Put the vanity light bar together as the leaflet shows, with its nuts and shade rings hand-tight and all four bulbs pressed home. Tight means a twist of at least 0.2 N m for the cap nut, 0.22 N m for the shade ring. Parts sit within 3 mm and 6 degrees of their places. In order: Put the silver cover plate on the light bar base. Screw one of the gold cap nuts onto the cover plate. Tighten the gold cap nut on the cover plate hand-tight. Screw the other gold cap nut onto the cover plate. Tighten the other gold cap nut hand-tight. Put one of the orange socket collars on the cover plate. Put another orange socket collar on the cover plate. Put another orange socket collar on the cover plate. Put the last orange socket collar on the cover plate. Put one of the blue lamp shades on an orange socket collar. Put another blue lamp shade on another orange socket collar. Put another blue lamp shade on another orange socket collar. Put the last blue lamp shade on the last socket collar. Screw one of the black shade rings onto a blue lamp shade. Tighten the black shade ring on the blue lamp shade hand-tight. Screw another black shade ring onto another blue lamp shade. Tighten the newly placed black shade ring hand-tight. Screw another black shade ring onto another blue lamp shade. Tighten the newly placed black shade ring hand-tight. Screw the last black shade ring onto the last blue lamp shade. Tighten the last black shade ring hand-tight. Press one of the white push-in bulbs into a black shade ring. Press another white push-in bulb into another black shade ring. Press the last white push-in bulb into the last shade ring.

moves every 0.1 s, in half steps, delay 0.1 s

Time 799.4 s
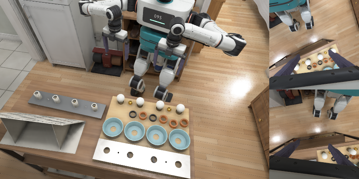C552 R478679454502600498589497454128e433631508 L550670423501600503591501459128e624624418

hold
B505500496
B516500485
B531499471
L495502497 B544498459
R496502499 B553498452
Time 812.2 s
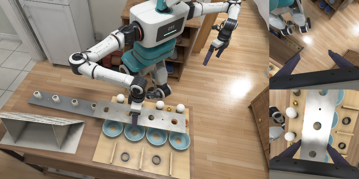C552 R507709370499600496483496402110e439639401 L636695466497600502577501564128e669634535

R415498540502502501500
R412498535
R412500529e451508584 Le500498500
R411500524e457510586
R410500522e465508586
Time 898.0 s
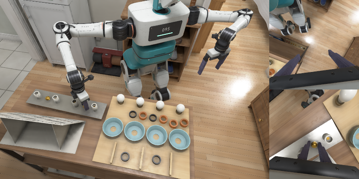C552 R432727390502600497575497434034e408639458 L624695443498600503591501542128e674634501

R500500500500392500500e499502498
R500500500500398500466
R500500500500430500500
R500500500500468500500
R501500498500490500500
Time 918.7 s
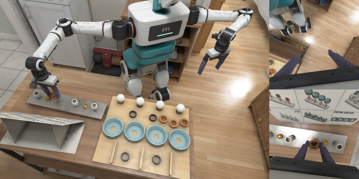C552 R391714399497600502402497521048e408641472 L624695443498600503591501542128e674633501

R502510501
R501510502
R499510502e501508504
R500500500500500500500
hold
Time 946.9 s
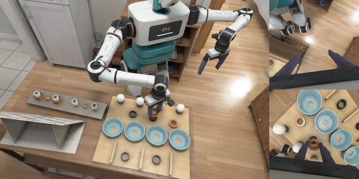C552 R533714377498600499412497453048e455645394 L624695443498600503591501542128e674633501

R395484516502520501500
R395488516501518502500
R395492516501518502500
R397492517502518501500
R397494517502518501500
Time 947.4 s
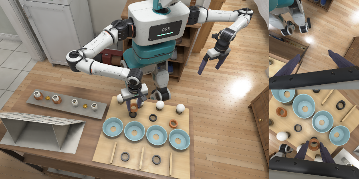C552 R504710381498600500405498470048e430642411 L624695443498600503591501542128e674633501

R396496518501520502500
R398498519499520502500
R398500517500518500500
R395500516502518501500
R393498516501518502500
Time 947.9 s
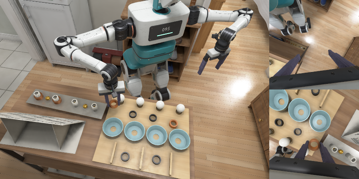C552 R478710385498600500401498486048e416640430 L624695443498600503591501542128e674633501

R393498516499520502500e470492583
R395498514499520502500e477496581
R395500514500518500500e485496573
R394502518502518501500
R396500518499518502500
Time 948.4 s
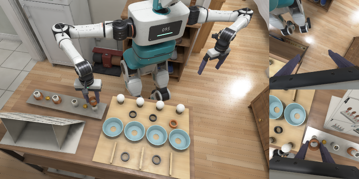C552 R445709389498600501400498506048e408636457 L624695443498600503591501542128e674633501

R399500515499518502500
R412508512499516502500
R432514509499512502500e500500525
R462516505e500504508
R487516501500502500500e499504502
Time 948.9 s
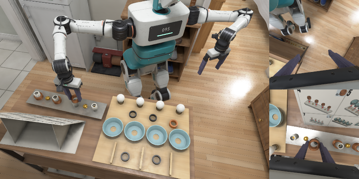C552 R422712393498600501402498520048e408635467 L624695443498600503591501542128e674633501

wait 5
R500500500
hold
hold
R500502500
R500504500
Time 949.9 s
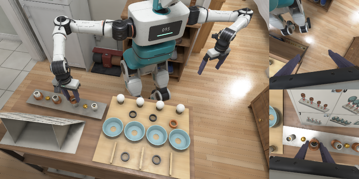C552 R421713393498600501402498521048e408636466 L624695443498600503591501542128e674633501

R498506499
R501508498
R501510498
R500510500
R498512499
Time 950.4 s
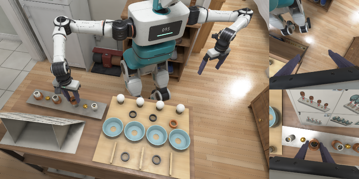C552 R421715392498600501402498521048e408635466 L624695443498600503591501542128e674633501

R500500500
hold
hold
hold
hold
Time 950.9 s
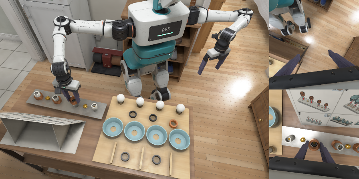C552 R421715392498600501402498521048e408635466 L624695443498600503591501542128e674633501

hold
R498502499
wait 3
R498502501
hold
R498502499
hold
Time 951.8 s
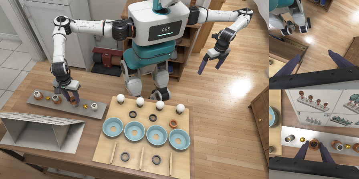C552 R421716392498600501402498521048e408635466 L624695443498600503591501542128e674633501

hold
R500498500
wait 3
R500502500
hold
R500504500
R500506500
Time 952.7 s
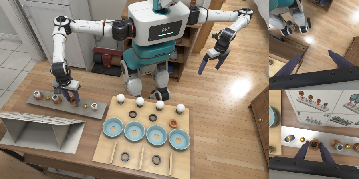C552 R421716392498600501402498521048e408635466 L624695443498600503591501542128e674633501

R500508500
R500508500
R500508500
R500506500
R500504500
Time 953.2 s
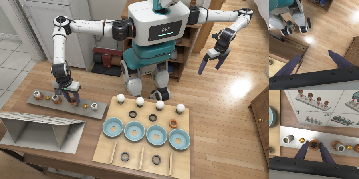C552 R421718392498600501402498521048e408635466 L624695443498600503591501542128e674633501

hold
hold
hold
R501514498
R501526498
R498530499501500502500
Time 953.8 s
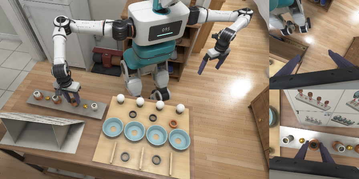C552 R421720392498600501402498521048e408635465 L624695443498600503591501542128e674633501

R500526500
R500520500
R500514500
hold
hold
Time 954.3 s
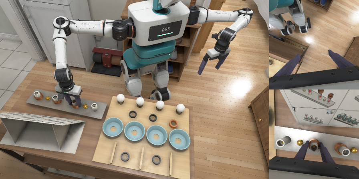C552 R421726392497600502402496521048e408635463 L624695443498600503591501542128e674633501

hold
R500502500500500500514
hold
R500504500
hold
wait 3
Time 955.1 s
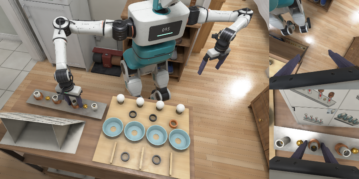C552 R421727392497600502402497521062e408635463 L624695443498600503591501542128e674633501

R501474502
R504446501e499500518
R509422498e499506510
R519410492
R534426490
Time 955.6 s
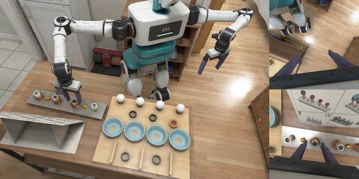C552 R422713392497600501402497521062e408636465 L624694443498600503591501542128e674633501

R550452490
R572478486
R591498482
R604506482
R608508481
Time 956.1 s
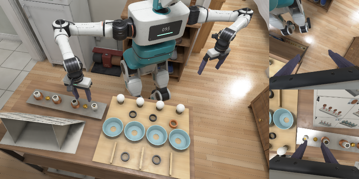C552 R444705388496600502402496521062e408636454 L624695443498600503591501542128e674633501

R608510481499498498500
R606512482
R606510480
R605508478
R605508478
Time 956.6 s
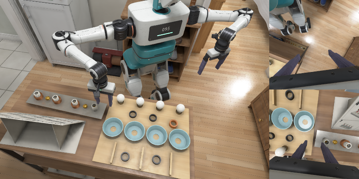C552 R474708382497600501402497520062e416639431 L624695443498600503591501542128e674633501

R606508480
R606510482500498500500e559512414
R602512483
R602512481
R602514481
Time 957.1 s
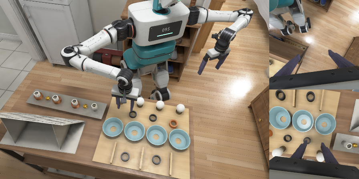C552 R503710377496600502402496519062e434643408 L624694443498600503591501542128e674633501

R603512479
R603510477
R605510478499498498500
R604510482
R603510483
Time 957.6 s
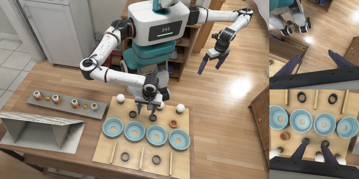C552 R532714371497600502402496518062e459647393 L624695443498600503591501542128e674633501

R602512481
R602514481
R600516481
R594516481
R583516482498498499500
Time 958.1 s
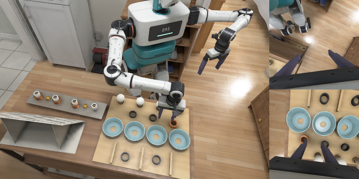C552 R560718366496600502402496518062e487649389 L624695443498600503591501542128e674633501

R557516488
R531514492
R512508495499500498500
hold
hold
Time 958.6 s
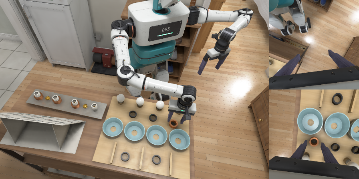C552 R569721365497600502402496518062e497650389 L624695443498600503591501542128e674633501

hold
hold
R500520500
R499540502
R499546504
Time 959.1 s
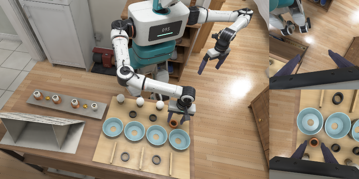C552 R569725365497600502402497518062e496652390 L624695443498600503591501542128e674634501

R499540502
R500526500
R501516498500500500460
R501508498500500500460
R500504500500500500460
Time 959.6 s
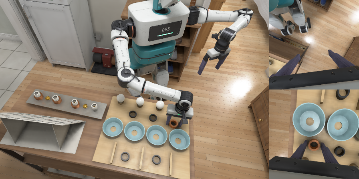C552 R569732365497600502402497518062e497655390 L624695443498600503591501542128e674634501

hold
hold
R502500501501500498490
R502500501501500498490
R499500502500500500490
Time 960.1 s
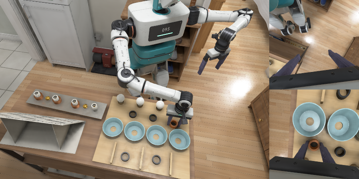C552 R569732365498600502402497518049e497655390 L624695443498600503591501542128e674634501

hold
hold
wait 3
R490484499
R474468504
R446462511
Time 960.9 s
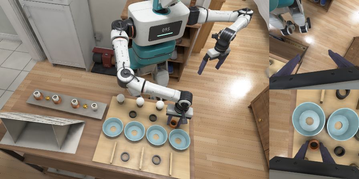C552 R567729365497600501402497518049e493654390 L624695443498600503591501542128e674634501

R417466518
R400470519
R396476520502502501500e394482510
R394480518
R394482518
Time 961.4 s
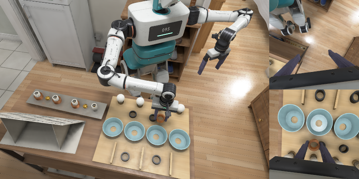C552 R543721370498600501402498519049e465649391 L624694443498600503591501542128e674633501

R394484520
R393484522
R396484520501502502500
R394484520
R392484519
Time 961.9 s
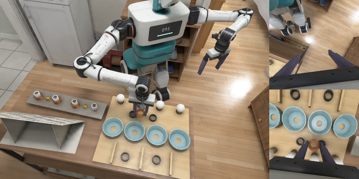C552 R514716375498600501402497519049e439646404 L624695443498600503591501542128e674633501

R391486521
R392486519502502501500
R392486519
R392484519
R391484523
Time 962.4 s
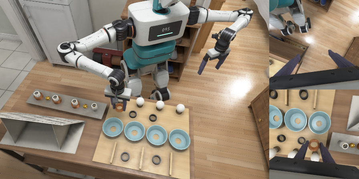C552 R486713380498600501402498520049e421642422 L624695443498600503591501542128e674633501

R391488521499502502500
R396492518
R409500516
R427506512e484496554
R457512505
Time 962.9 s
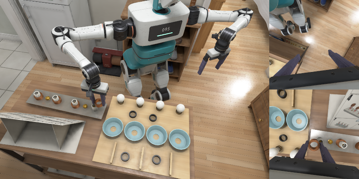C552 R455711386498600501402497521049e410636448 L624695443498600503591501542128e674633501

R485516500
R496512499
hold
hold
hold
hold
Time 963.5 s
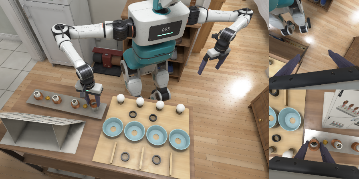C552 R452713386497600501402497521049e409637449 L624695443498600503591501542128e674633501

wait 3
R499502496
R499506496
R499510498
R500512500
R500512500
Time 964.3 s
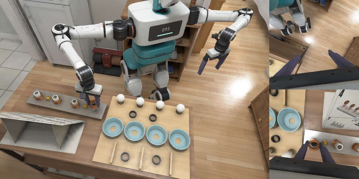C552 R452715386497600501402497521049e409637449 L624695443498600503591501542128e674633501

R500510500
R500510500
R500510500
R500512500
R500510500
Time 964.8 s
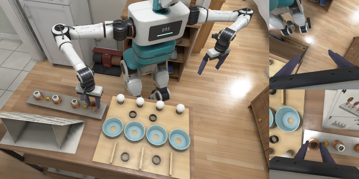C552 R452718386497600501402497521049e410636448 L624695443498600503591501542128e674633501

hold
hold
hold
R500514500
R498528499
R498530499
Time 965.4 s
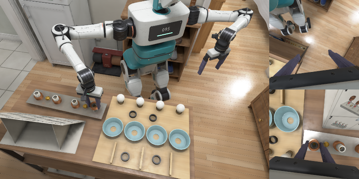C552 R451721386497600501402497521049e410636447 L624695443498600503591501542128e674633501

R501526498
R501520498
R500512500
R499506502
hold
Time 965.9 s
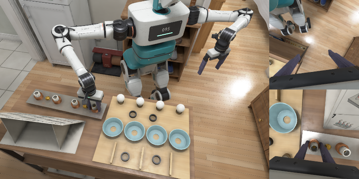C552 R451726385497600501402497521049e410637446 L624695443498600503591501542128e674633501

hold
R499502502501500498514
R499502502501500498513
hold
hold
hold
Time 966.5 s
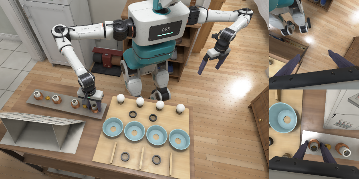C552 R451726386498600502402498521062e410637446 L624695443498600503591501542128e674633501

hold
hold
R500474500
R500450500
R503436495500498500500
R509436488500494500500
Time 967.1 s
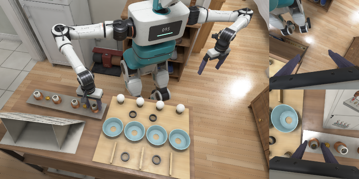C552 R451719386498600501402498521062e410636448 L624695443498600503591501542128e674633501

R523458477500484500500
R538482464502476501528
R547496452502470501500
R553502448500466500540
R555502448499464502540
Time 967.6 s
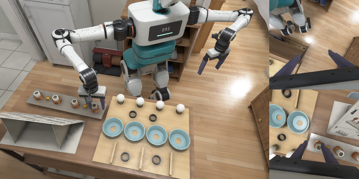C552 R459711378498600501400498504074e413638438 L624695443498600503591501542128e674633501

R555502446498464499532
R553504446498464499500
R553506446500464500500e541508436
R552510451500466500500
R545514460498470499500
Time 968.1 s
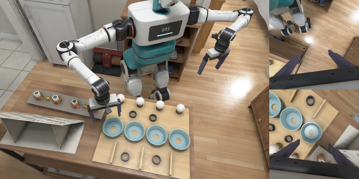C552 R475712363497600501406498466128e426642416 L624695443498600503591501542128e674633501

R529520476498480499500
R516520488498490499500
R506512493
hold
hold
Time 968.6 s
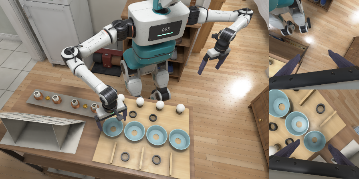C552 R481717358497600500411497454128e429644412 L624695443498600503591501542128e674633501

hold
hold
R498522499
R498542499
R498548499
R498542499
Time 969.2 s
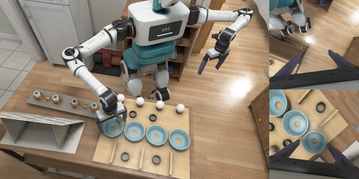C552 R481724358497600500411497454128e429646412 L624695443498600503591501542128e674633501

R498530499
R499518502500500500460
R500508500500500500460
R500504500500500500460
hold
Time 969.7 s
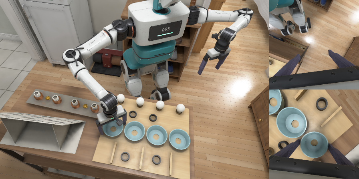C552 R480729358497600500411497454114e430647412 L624695443498600503591501542128e674633501

R500500500500500500490
R500500500500500500490
R500500500500500500490
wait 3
R498476501
R492450506500498500500
R475434525500494500500
R454432542500488500500
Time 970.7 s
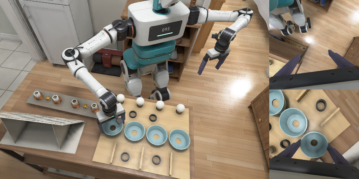C552 R479721359497600499412497453114e427644415 L624695443498600503591501542128e674633501

R434440549500484500500
R420454552502482501500
R413468548502482501500
R410476543502482501500
R408484542502480501500
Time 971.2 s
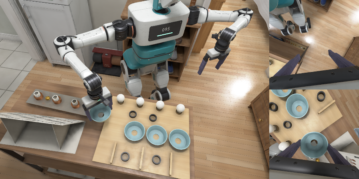C552 R458708372497600498421497439114e414639435 L624695443498600503591501542128e674633501

R405488541502480501500
R405490541500480500500e479492573
R406492542500480500500e483498572
R405494539500480500500
R404496537501480502500
